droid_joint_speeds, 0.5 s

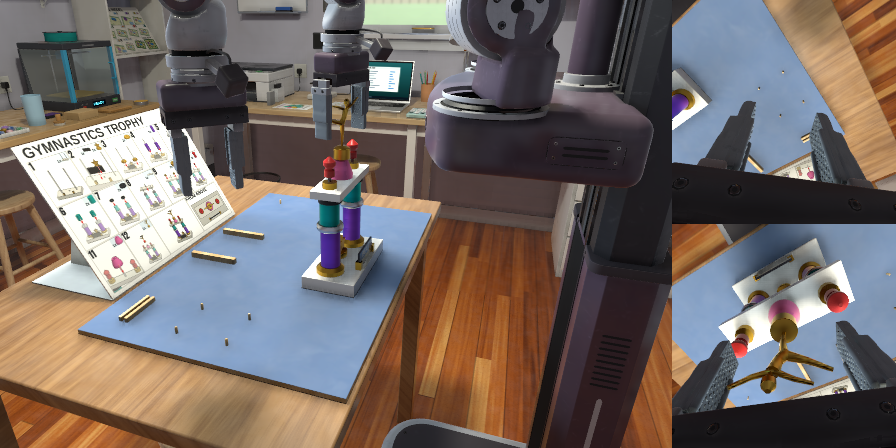R joints -36 14 21 119 0 25 54, 309 -8 287, 0 0 -100, 30 95 0, 94. L joints 18 17 25 110 0 28 -63, 381 293 275, 0 0 -100, 71 70 0, 53. Torso joints 802. Base. Camera 41 790 471, 30 -86 -40, -94 -33 0

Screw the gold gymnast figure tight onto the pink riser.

[0.01, -0.01, 0.01, -0.01, 0.02, 0.01, -1.90, 0.00, 0.00, 0.00, 0.00, 0.00, 0.00, 0.00, 0.00, 0.44, 0.000, 0.000, 0.000, 0.000]
